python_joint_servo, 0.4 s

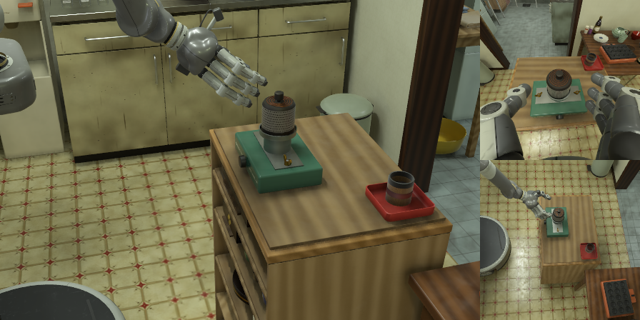R joints 39 23 22 137 16 -40 87, 617 -180 255, 79 -24 -57, -29 -96 0, 109, tips 0 -68 176, 30 65 178, 0 65 178, -30 65 178. Torso joints 834. Camera 64 -1343 803, 36 78 -51, 91 -42 0
arm.servo_j([0.675, 0.405, 0.376, 2.392, 0.281, -0.694, 1.525])
arm.gripper.move(0.109)
arm.move_thumb(0.000, -0.068, 0.176)
arm.move_index(0.030, 0.065, 0.178)
arm.move_middle(0.000, 0.065, 0.178)
arm.move_ring(-0.030, 0.065, 0.178)
torso.move(0.834)

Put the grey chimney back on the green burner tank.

arm.servo_j([0.701, 0.305, 0.395, 2.439, 0.248, -0.630, 1.547])
arm.gripper.move(0.110)
arm.move_index(0.030, 0.066, 0.178)
arm.move_ring(-0.030, 0.066, 0.178)
